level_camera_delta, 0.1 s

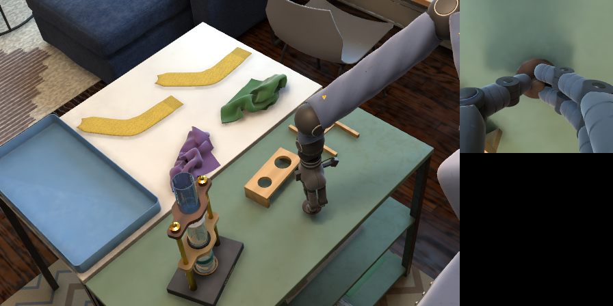R 79 1527 1180, 1 100 0, 29 0 -96, 6, tips 0 -18 176, 15 7 177, -15 14 178. Camera 1576, -8 73 67, 99 11 0

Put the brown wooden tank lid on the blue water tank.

R500490501500500500494t500503499i500499499m500497499
